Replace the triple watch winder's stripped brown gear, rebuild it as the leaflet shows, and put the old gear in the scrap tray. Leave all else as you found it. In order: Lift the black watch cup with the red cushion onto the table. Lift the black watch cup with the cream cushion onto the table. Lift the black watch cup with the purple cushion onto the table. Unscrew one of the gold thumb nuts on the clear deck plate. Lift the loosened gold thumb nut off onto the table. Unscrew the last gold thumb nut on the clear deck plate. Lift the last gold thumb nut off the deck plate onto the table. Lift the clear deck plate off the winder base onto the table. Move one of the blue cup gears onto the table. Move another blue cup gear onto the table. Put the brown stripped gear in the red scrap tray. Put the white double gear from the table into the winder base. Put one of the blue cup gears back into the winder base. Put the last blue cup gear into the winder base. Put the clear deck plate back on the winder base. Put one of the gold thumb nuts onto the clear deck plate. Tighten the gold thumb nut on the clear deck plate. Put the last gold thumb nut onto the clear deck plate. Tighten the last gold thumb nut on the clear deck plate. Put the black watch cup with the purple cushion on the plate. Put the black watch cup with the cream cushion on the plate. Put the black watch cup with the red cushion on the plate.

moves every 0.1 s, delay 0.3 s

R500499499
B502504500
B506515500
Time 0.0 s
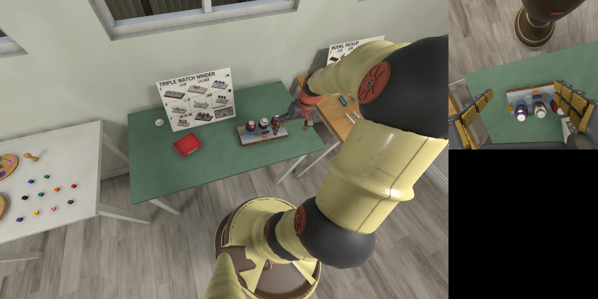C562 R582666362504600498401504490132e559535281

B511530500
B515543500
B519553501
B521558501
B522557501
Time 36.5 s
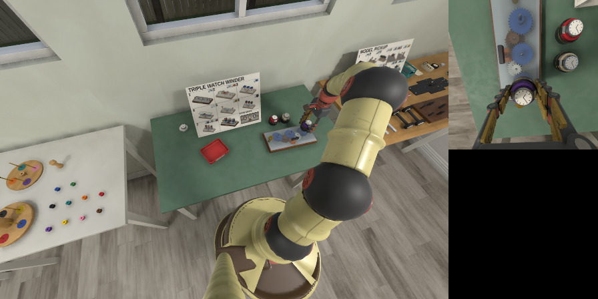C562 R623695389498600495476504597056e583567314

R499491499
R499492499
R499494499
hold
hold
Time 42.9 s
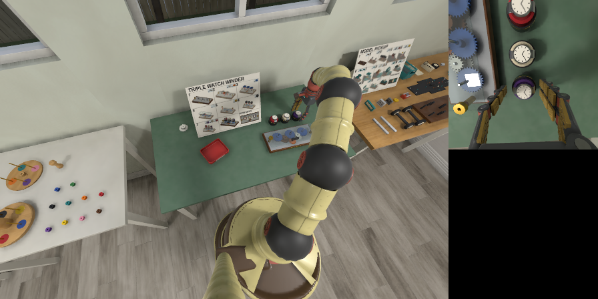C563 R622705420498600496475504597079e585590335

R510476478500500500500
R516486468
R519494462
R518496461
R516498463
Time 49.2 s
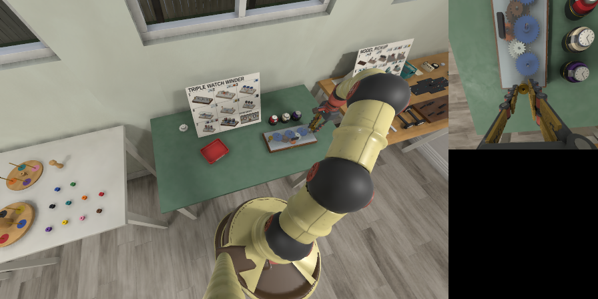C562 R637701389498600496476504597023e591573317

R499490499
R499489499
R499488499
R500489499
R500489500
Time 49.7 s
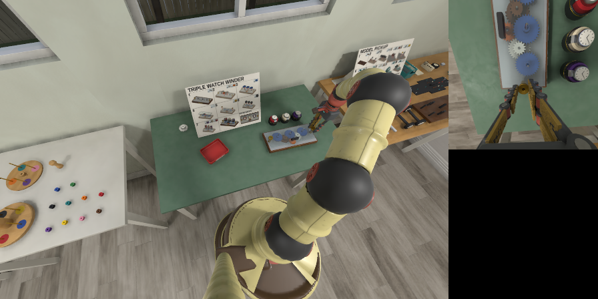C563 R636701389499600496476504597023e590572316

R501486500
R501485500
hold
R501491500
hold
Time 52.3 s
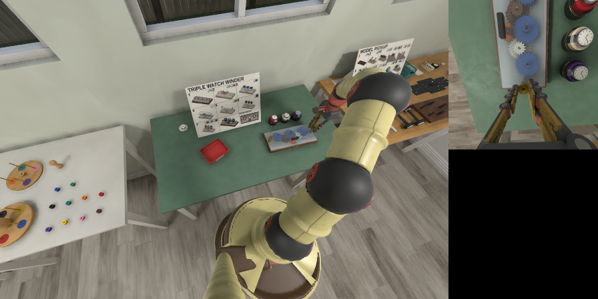C562 R637700389499600496475504597023e590572316

hold
hold
hold
R499497498
hold
R499497498
hold
R498497498
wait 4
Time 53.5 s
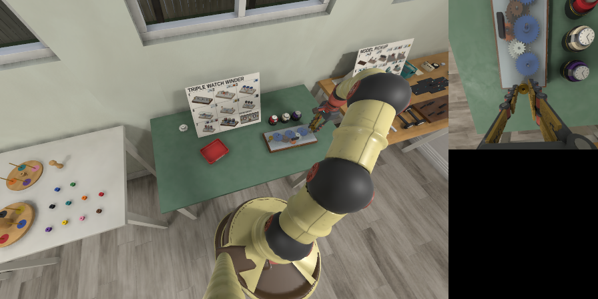C562 R637701389499600496476504597023e590573316

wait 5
R498497498
hold
R498498498
hold
hold
R497499498
R497499499
hold
R499495499500500500500
R498495499
hold
hold
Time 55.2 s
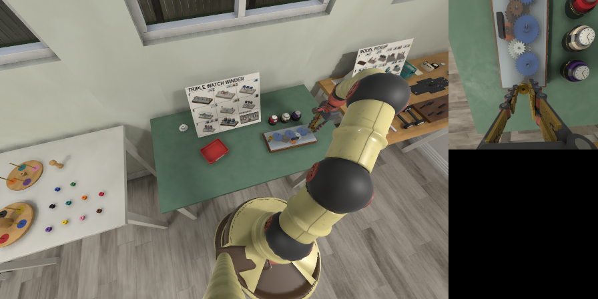C562 R637701390499600496476504597023e590573317

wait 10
R498496498
hold
R499497498
hold
hold
hold
hold
hold
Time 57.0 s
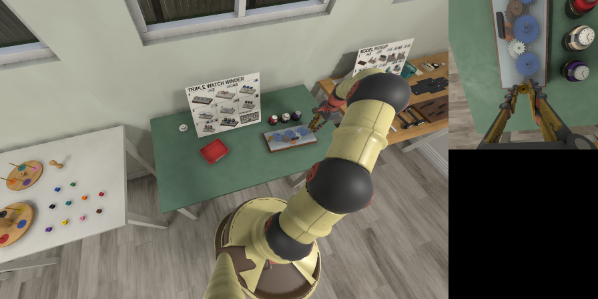C562 R637701389499600496476504597023e590573316

hold
hold
hold
R499497498500500500490
hold
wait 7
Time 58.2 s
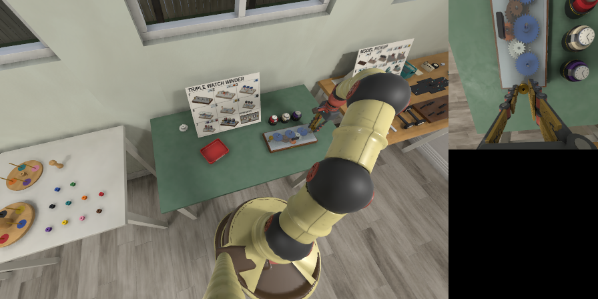C562 R637701389499600496476504597023e590573316

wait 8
R499497498500497500500
R499497498500491500500
R499496498500485500500
R499496498500483500500
R499496498500483500500
R499497498500483500500
R499497498500483500500
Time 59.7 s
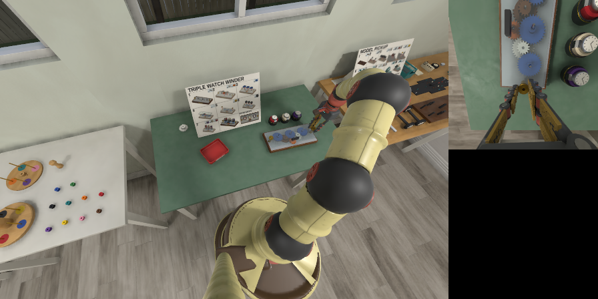C562 R637701389500600496463504593023e590573316

R499497498500483500500
R499497498500483500500
R499497498500483500500
R498497498500483500500
R499497498499483500500
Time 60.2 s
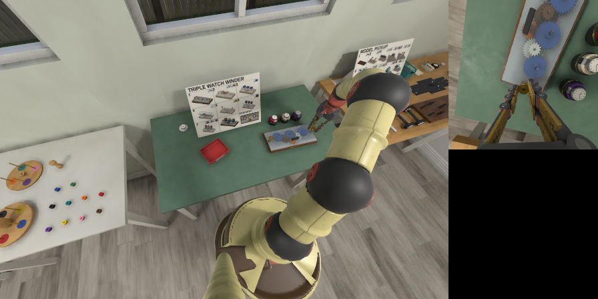C562 R637701390501600496438504578023e590572316

R499497498499483500500
R499497498500483500500
R498497498500483500500
R498497498500483500500
R499497498499483500500
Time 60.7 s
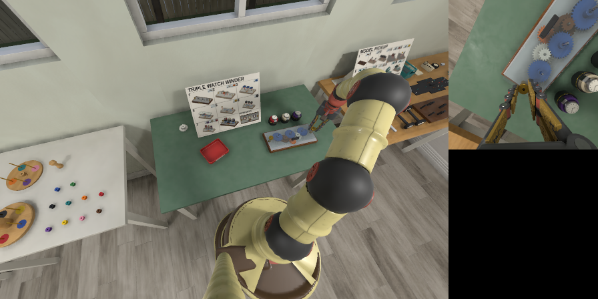C562 R637701390502600496418504557023e591573316

R499497498499483500500
R499497498500486500500
hold
hold
hold
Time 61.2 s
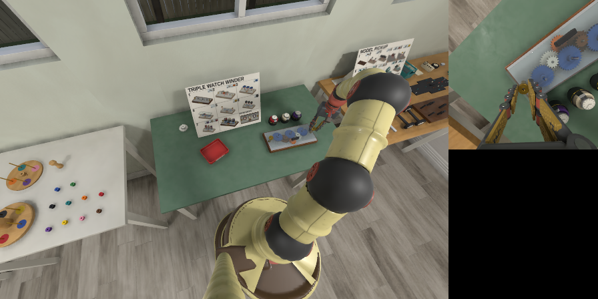C562 R637701391503600497405504531023e591573316

R499497498500491500500
R499497498500475500500
R499497498499462500500
R499497498499457499500
R499497498500456499500
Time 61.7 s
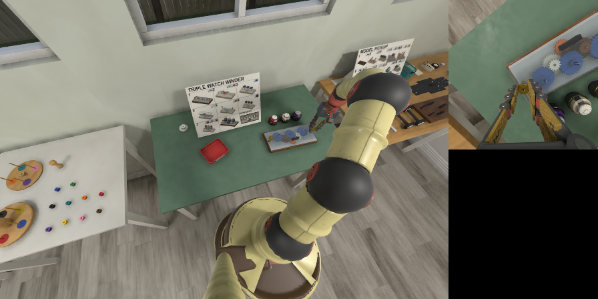C562 R637701391503600497402504520023e591573316

R499497498500456500500
R499497498500456500500
R499496498500456499500
R499496498500456499500
R499496498500455499500
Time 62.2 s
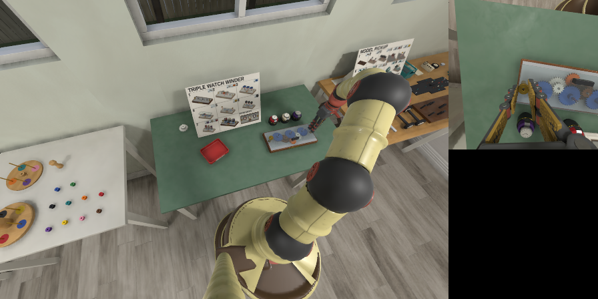C562 R636701392504600500414504449023e591573316

R499496498500455499500
R499496498500456499500
R499496498500456499500
R499496498500456499500
R499496499500456499500
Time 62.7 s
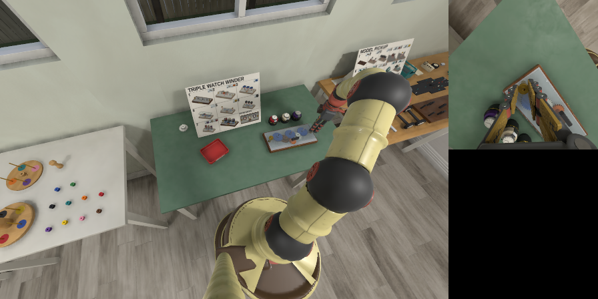C562 R635701392504600503473504404023e591572316

R499496499500465500500
R499496499500481500500
hold
hold
R499495499
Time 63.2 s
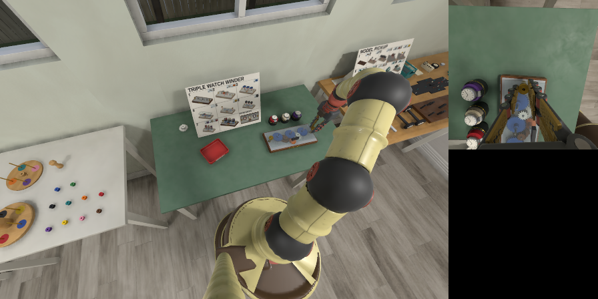C562 R634701391501600505539504408023e591572317

hold
R499494499
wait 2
R499493499
hold
R499493499
hold
R499493499
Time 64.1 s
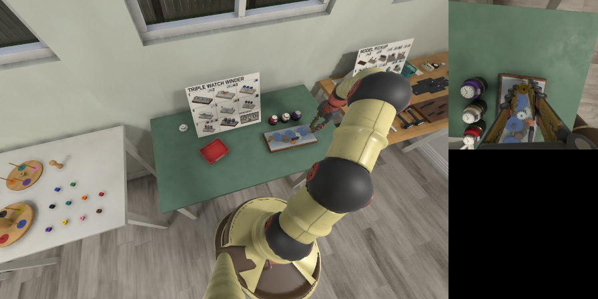C562 R634701391501600505541504409023e590572316

hold
hold
R500494499
hold
hold
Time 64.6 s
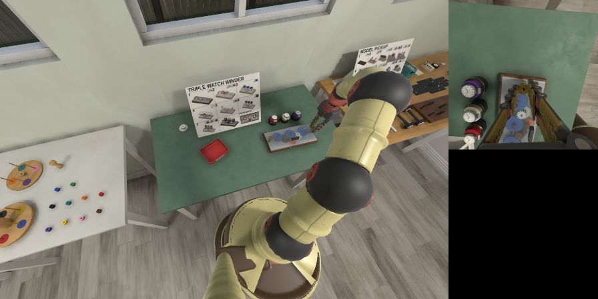C562 R634700391501600505541504409023e590572316

R499495499
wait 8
R500495499
R500496499
R500497499
hold
R499497499
hold
R499496498
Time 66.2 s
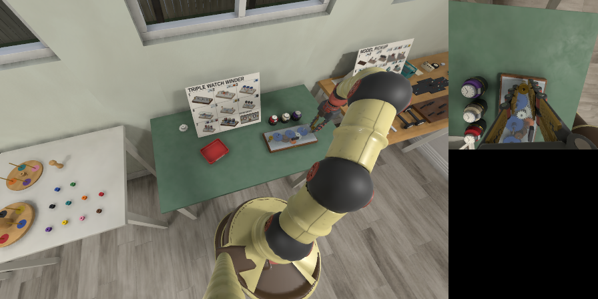C562 R634700391500600505541504409023e591572316

R499496498
hold
hold
hold
R499498499500500500514
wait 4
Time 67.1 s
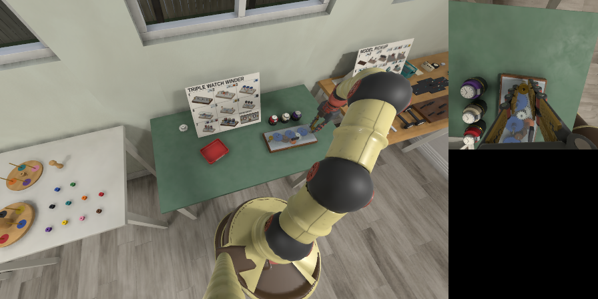C562 R634701391500600505541504409023e591572316

hold
R499499498
hold
hold
hold
